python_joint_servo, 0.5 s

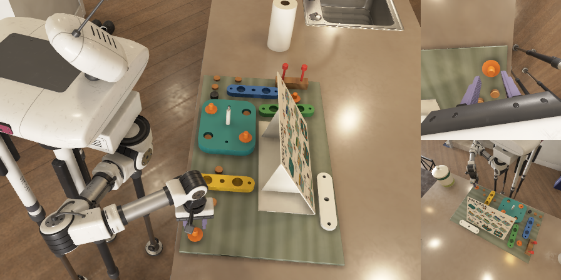R joints 99 99 -71 140 -69 95 -71, 502 -131 79, 0 1 -100, -91 -42 0, 45. Torso joints 630. Base. Camera 742 -720 1226, -20 62 -76, 95 32 1
arm.servo_j([1.724, 1.730, -1.237, 2.439, -1.207, 1.655, -1.241])
arm.gripper.move(0.045)
torso.move(0.630)
base.move(0.000, 0.000, 0.000)

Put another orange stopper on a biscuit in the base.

arm.servo_j([1.727, 1.714, -1.274, 2.457, -1.250, 1.640, -1.235])
